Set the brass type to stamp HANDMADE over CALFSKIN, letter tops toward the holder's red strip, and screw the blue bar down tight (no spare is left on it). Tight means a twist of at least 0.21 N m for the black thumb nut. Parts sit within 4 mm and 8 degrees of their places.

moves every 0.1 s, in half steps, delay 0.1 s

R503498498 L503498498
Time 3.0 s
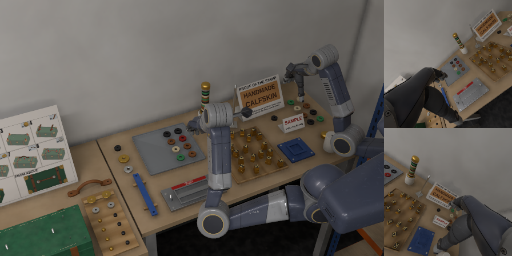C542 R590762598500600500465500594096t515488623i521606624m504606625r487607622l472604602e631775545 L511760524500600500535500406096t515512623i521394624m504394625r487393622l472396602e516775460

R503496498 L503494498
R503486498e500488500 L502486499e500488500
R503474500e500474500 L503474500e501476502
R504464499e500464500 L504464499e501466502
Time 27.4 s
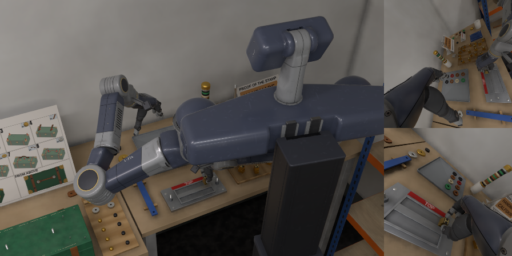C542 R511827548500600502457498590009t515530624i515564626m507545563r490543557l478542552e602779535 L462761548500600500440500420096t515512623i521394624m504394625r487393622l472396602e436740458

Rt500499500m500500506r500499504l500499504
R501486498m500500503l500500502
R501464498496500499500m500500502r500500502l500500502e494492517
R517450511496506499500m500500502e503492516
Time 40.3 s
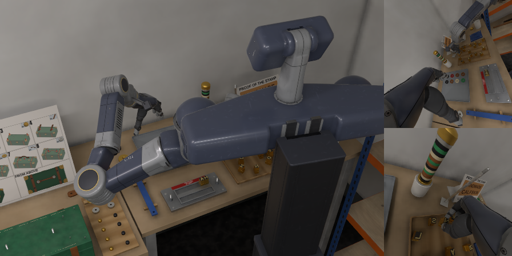C542 R534816605500600500520500598002t515535625i515560626m507544567r490540559l479540554e604768550 L462761548500600500440500420096t515512623i521394624m504394625r487393622l472396602e436740458

R442492383m500500497l500501498
R442494383501494498500e458506487
R441494385501476498500m500501498r500501499l500501499e470504489
R441496385498456499500e483506488
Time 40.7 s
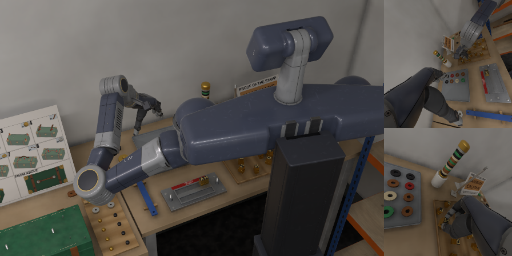C542 R521814580500600501516499599002t515535625i515560626m507544563r490541557l478541552e596771546 L462761547500600500440500420096t515512623i521394624m504394625r487393622l472396602e436740458

R444498384498442499500e491508488
R443498386499434502500r500501499e492504493
R446500391499440502500e487500495
R454508405498452499500
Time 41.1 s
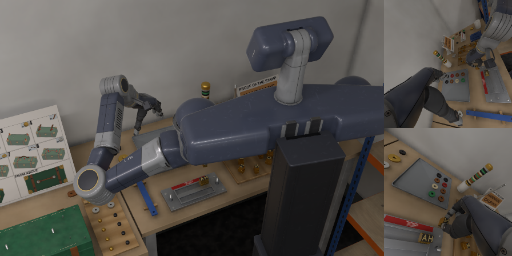C542 R508814555500600501472499596003t515535625i515560626m507545563r490542556l478542551e593772544 L462761547500600500440500420096t515512623i521394624m504394625r487393622l472396602e436740458

R470528436498472499500
R488544468499488502500
R502546488499496502500
R507536498
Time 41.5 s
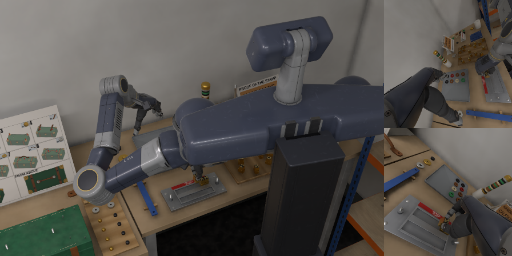C542 R503821543501600500455500589003t515535625i515560626m507545563r490542556l478542551e590773542 L462761547500600500440500420096t515512623i521394624m504394625r487393622l472396602e436740458

R506520502
hold
hold
hold
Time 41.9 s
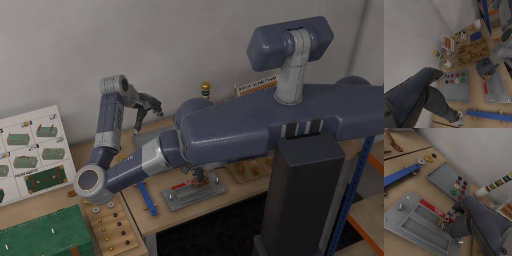C542 R503825544500600500455500589003t515535625i515560626m507545563r490542556l478542551e592774540 L462761548500600500440500420096t515512623i521394624m504394625r487393622l472396602e436740458

R504498499
R508498501503502503500
R509500499503504503500
R507504498501502503500
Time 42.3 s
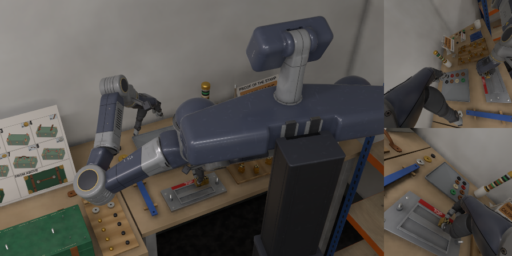C542 R504825544499600501456499590003t515535625i515560626m507545563r490542556l478542551e593775540 L462761548500600500440500420096t515512623i521394624m504394625r487393622l472396602e436740458

R504508499
R502510501
R503506499e496496505
hold
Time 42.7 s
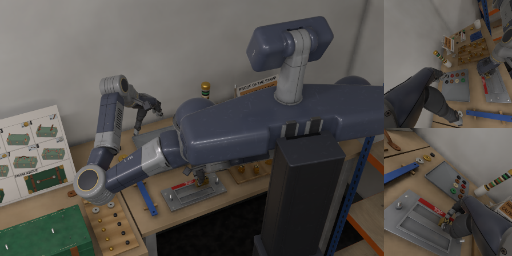C542 R504827544499600501456498590003t515535625i515560626m507545563r490542556l478542551e594775539 L462761547500600500440500420096t515512623i521394624m504394625r487393622l472396602e436740458

hold
hold
Rt501508498i501492498
Rt499500500i500499500
Rt500498500i500501500
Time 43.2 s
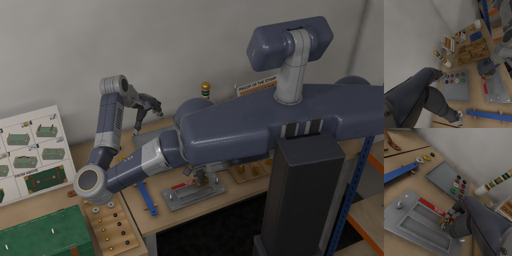C542 R504827544499600501456498590003t515535625i515561626m507545563r490542556l478542551e594775540 L462761548500600500440500420096t515512623i521394624m504394625r487393622l472396602e436740458

Rt500497500i500502500
Rt500497500i499504500
Rt500496500
Ri500502500m500500502r500499502l500499501
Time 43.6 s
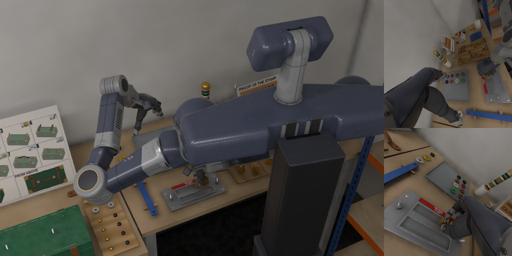C542 R504827544499600501456498590007t515532625i515563626m507545563r490542556l478542551e594775540 L462761548500600500440500420096t515512623i521394624m504394625r487393622l472396602e436740458

Ri500500499m500499505r500499504l501498503
Rm500497506l501498506
Rm499499507r500499506
hold
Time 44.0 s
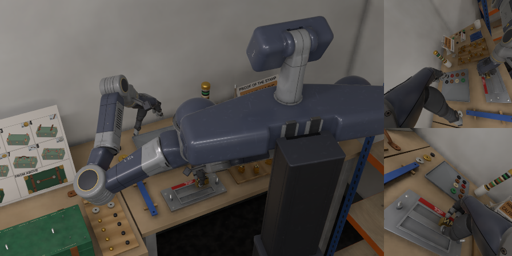C542 R504827544499600501456498590011t515529625i515565625m507543567r490541559l479540554e594775540 L462761547500600500440500420096t515512623i521394624m504394625r487393622l472396602e436740458

Rm499501504r500499505l500500502
R503486499r500500502l500500502
R502462501498500499500m500500502r500500502
R514452520496496499500m500500502
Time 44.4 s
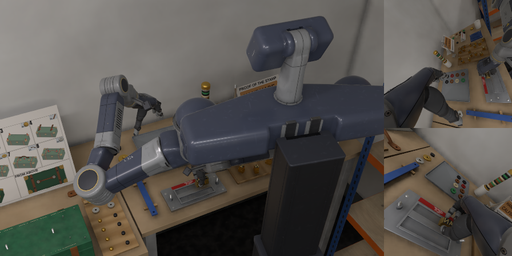C542 R504826544499600501456498590011t515529625i515565625m506543572r490540565l479539558e594775540 L462761548500600500440500420096t515512623i521394624m504394625r487393622l472396602e436740458

R539462552498490499500l500500501
R563478580500484500500e582496519
R577490594500478500500e597488520
R584494596501474498500e605480516
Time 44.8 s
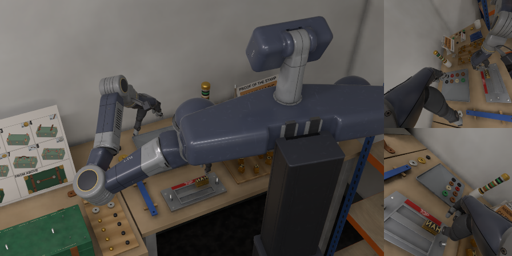C542 R511818554499600500450500587011t515529625i515565625m506543574r490540566l478539559e604774543 L462761547500600500440500420096t515512623i521394624m504394625r487393622l472396602e436740458

R590494592501472498500e605470515
R595496583500470500500e609460511
R606496572500468500500e611446510
R616496555500468500500e613434505
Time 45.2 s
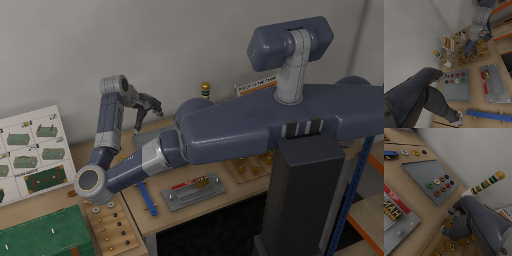C542 R530817575500600500433500574011t515529625i515565625m506543574r490540566l478539560e627768546 L462761548500600500440500420096t515512623i521394624m504394625r487393622l472396602e436740458

R623498536500470500500e613424494
R622500514500474500500e604418484
R613500492500478500500
R597502478498482499500
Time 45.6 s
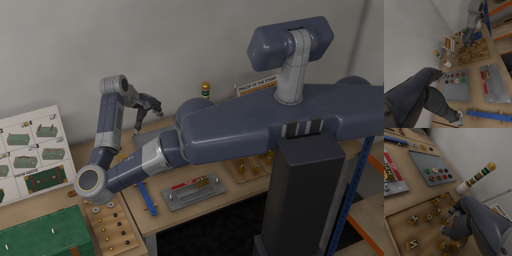C542 R556817583500600501418499557011t515529625i515565625m506543574r490540566l478539560e651752545 L462761548500600500440500420096t515512623i521394624m504394625r487393622l472396602e436740458

R579506469498486499500
R554514473500492500500
R527524484501496498500
R508522495
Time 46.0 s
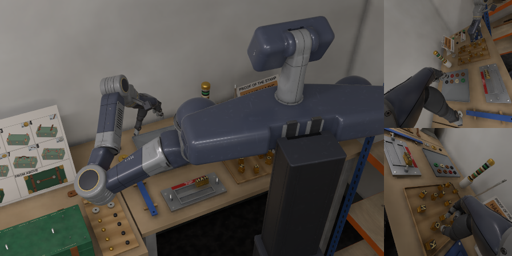C542 R573819578499600501413499549011t515529625i515565625m506543574r490540566l478539560e664740538 L462761547500600500440500420096t515512623i521394624m504394625r487393622l472396602e436740458

hold
R499502497
hold
hold
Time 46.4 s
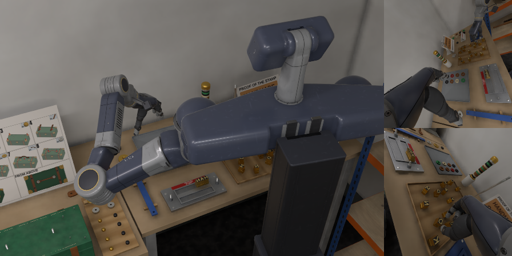C542 R574822577500600501412500548011t515529625i515565625m506543574r490540566l478539560e664741538 L462761548500600500440500420096t515512623i521394624m504394625r487393622l472396602e436740458

hold
hold
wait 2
R495508496497500501500
R491518495
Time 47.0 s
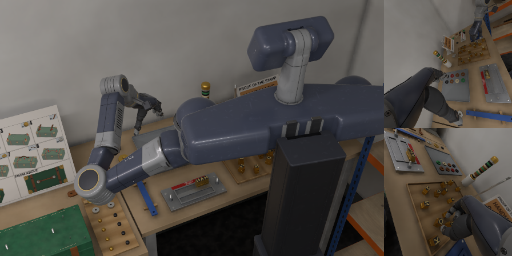C542 R574822577500600501412500548011t515529625i515565625m506543574r490540566l478539560e664741538 L462761548500600500440500420096t515512623i521394624m504394625r487393622l472396602e436740458

R495524496
R501526498
R501522498
R501514498
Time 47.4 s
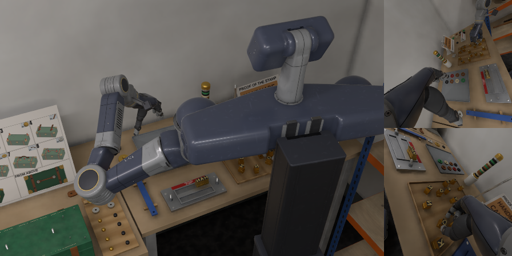C542 R573827577500600499412500548011t515529625i515565625m506543574r490540566l478539560e662744538 L462761548500600500440500420096t515512623i521394624m504394625r487393622l472396602e436740458

R501506498
hold
hold
Rt500506499i500496500
Rt500507499
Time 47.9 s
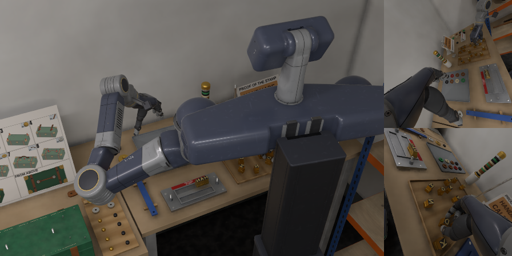C542 R573829577500600499412500548011t515529625i515565625m506543574r490540566l478539560e662745538 L462761548500600500440500420096t515512623i521394624m504394625r487393622l472396602e436740458

Ri500496500
Rt500504500i500495500
Rt501502499i501496499
Rt501507497i501492497m500500498r500500498l501500498
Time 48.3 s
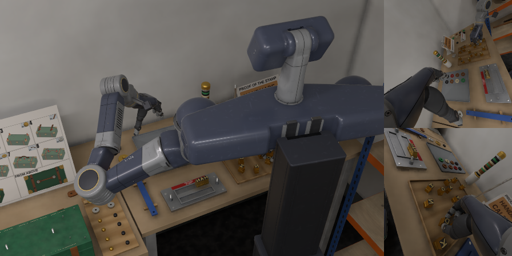C542 R573829577500600499412500548004t515534624i515562626m506543574r490540566l478539560e662745538 L462761548500600500440500420096t515512623i521394624m504394625r487393622l472396602e436740458

Rt502513495i502487495m500500497r500500497
Rt501514496l501500497
Rm500500497r500500497
Rm500500497r500500497l500500498
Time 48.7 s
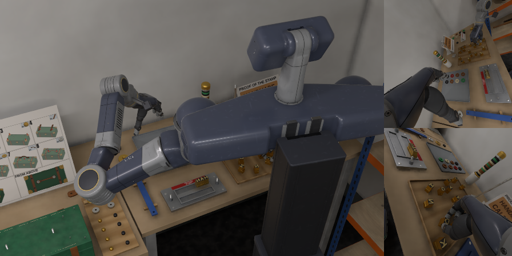C542 R573829577500600499412500548003t515534624i516560625m506543571r491540563l479539557e662745538 L462761548500600500440500420096t515512623i521394624m504394625r487393622l472396602e436740458

R501494498m500500497l500500498
R501474498m500500497r500500497l500500498
R497452501
R472444507m500500497r499500497l500501498
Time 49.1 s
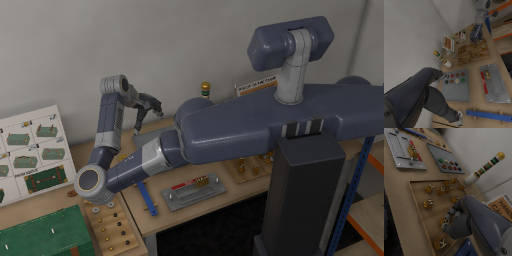C542 R572826577500600499412500548002t515535624i516560625m506543568r491540560l479539555e662744538 L462761548500600500440500420096t515512623i521394624m504394625r487393622l472396602e436740458

R440450512
R407464511m500500497r500501498l500501498e441530551
R384478503e420542558
R376484489e409548552
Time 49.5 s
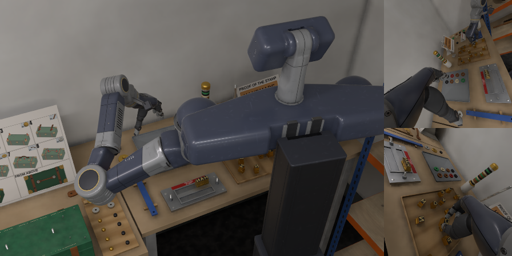C542 R560816579500600499412500548002t515535624i516560625m506544565r490540558l478540553e656746545 L462761547500600500440500420096t515512623i521394624m504394625r487393622l472396602e436740458

R379486476502502501500m500501498r499501499l500501499e403548539
R385486461502508501500e399550525 L501498496
R389486447502518501500e394554511
R394488434502532501500m500501500r500502499e384558497
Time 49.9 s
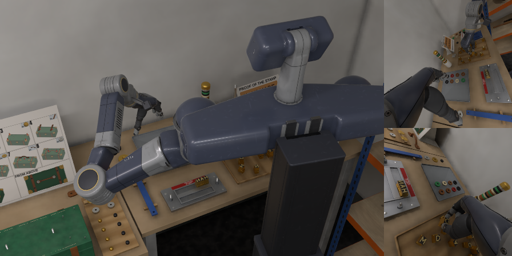C542 R534813575500600499413501550003t515535624i516560625m506544563r490541556l478541551e635756554 L462761548500600500440500420096t515512623i521394624m504394625r487393622l472396602e436740458

R399490425502544501500e374554484
R408494418502550501500e370544479
R419498413502550501500e367528473
R431508414502544501500e377514470
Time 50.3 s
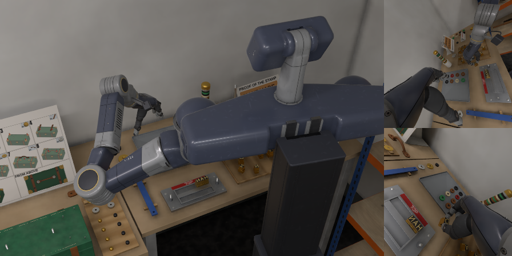C542 R512812559500600499432501573003t515535624i516560625m506545563r490543556l478542551e608767551 L462761547500600500440500420096t515512623i521394624m504394625r487393622l472396602e436740458

R443516416502536501500e393506468
R466534441502522501500e434506472
R487550472502510501500
R503550492
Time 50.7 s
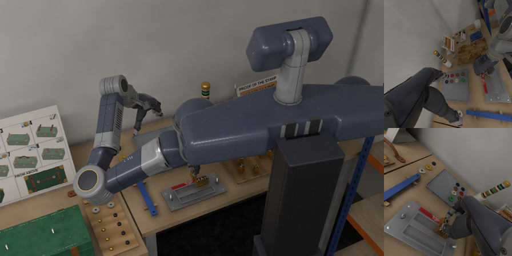C542 R499816543500600500454500589003t515535624i516560625m506545563r490543556l478542551e586770545 L462761547500600500440500420096t515512623i521394624m504394625r487393622l472396602e436740458

R507540498499500502500
R506522502
hold
R501498498500500500500
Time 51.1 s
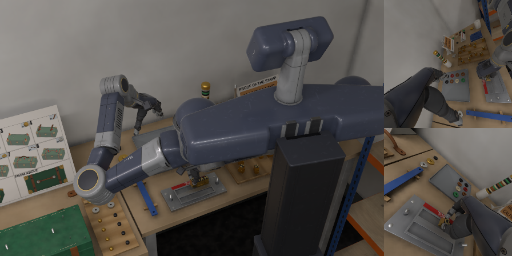C542 R499825542500600500455500589003t515535624i516560625m506545563r490543556l478542551e587772542 L462761548500600500440500420096t515512623i521394624m504394625r487393622l472396602e436740458

hold
R503498499
hold
hold
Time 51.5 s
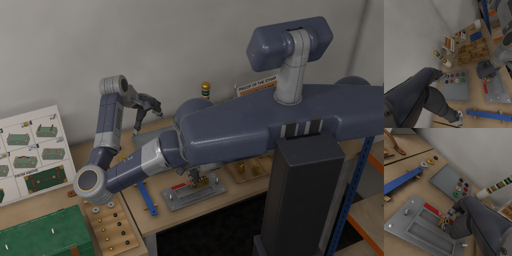C542 R499825542500600500455500589003t515535624i516560625m506545563r490543556l478542551e587772542 L462761547500600500440500420096t515512623i521394624m504394625r487393622l472396602e436740458

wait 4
R505498498500502500500
R509498499501504498500
R509502499
R504504499t503513495
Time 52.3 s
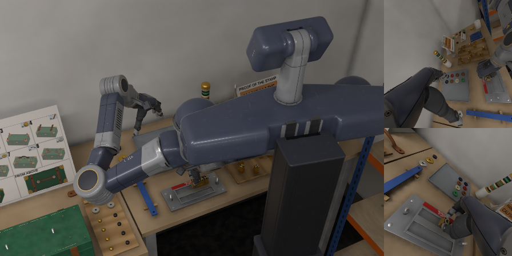C542 R500825542501600501457500590003t515535624i516560625m506545563r490543556l478542551e587772542 L462761547500600500440500420096t515512623i521394624m504394625r487393622l472396602e436740458

R503506499
R503508499
R504508499
hold
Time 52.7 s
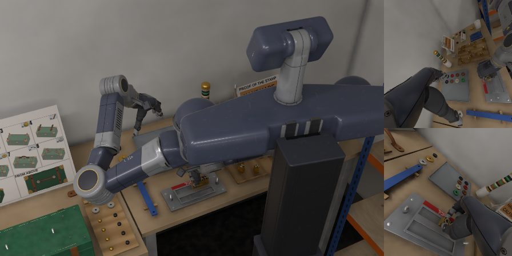C542 R500827542501600501457500590003t516535624i516561625m506545563r490543556l478542551e587772541 L462761548500600500440500420096t515512623i521394624m504394625r487393622l472396602e436740458

Rt501512496
hold
hold
Rt500507498i501493498
Rt500501500i500499500
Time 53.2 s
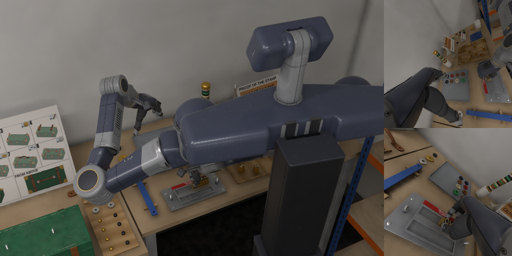C542 R501827542501600501457500590003t516535624i516561625m506545563r490543556l478542551e588773541 L462761547500600500440500420096t515512623i521394624m504394625r487393622l472396602e436740458

Rt500499500i500501500
Rt500498500i500502500
hold
Ri500501500
hold
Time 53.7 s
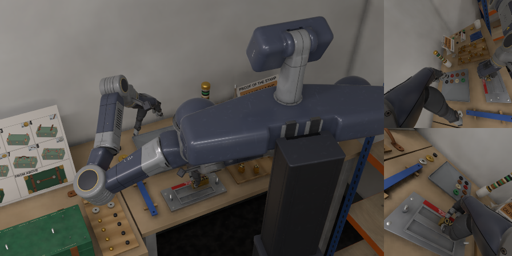C542 R501827542501600501457500590007t515532624i516563625m506545563r490543556l478542551e588773541 L462761548500600500440500420096t515512623i521394624m504394625r487393622l472396602e436740458

hold
R501488498
R501466498
R515452505500498500500t500498500m500498503r500498502l500499502e511492517
R546454521500490500500i500501500m500499503r500499504l501498503e550498520
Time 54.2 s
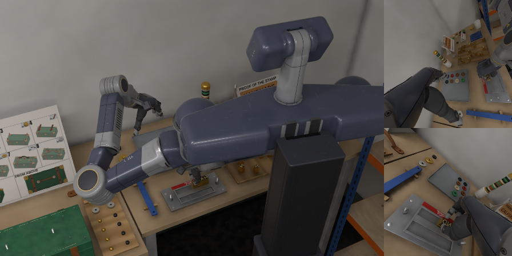C542 R501822542501600501456500590007t515532624i516563625m506545563r490543556l478542551e587772542 L462761547500600500440500420096t515512623i521394624m504394625r487393622l472396602e436740458

R575466533500482500500t500497500m500499508r500497505l501498506e592504516
R589480541500476500500m500501505r500499506l500500504e614496520
R594488545500470500500m500500504l500500503e623480523
R598494548500468500500m500500502r500500504l500500502e632464524
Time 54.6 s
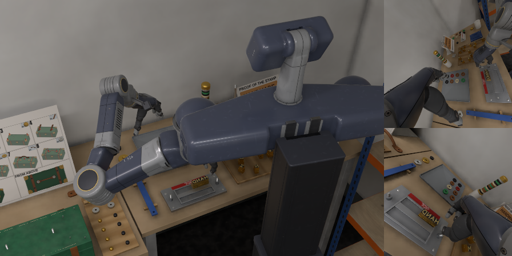C542 R516816550500600501443499582010t515529624i516564625m507544570r490540562l478540557e605772546 L462761548500600500440500420096t515512623i521394624m504394625r487393622l472396602e436740458

R599496549500466500500m500500502e633448520
R596500545498470499500m500500502r500500502e622438516
R589504541498476499500m500500502l501500501e603432509
R575510533498482499500m500500502r500500501
